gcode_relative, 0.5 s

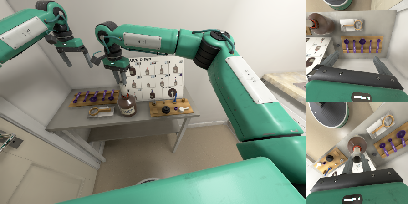R 599 69 242, 0 0 -100, 50 86 0, 27. L 720 278 293, 0 0 -100, 26 97 0, 110. Camera 136 -13 548, 68 -12 -72, -18 -98 0

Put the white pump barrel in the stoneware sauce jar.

T1 G91 G1 X-0.6 Y-0.6 Z-12.8 A0.0 B0.0 C0.0 S19.1
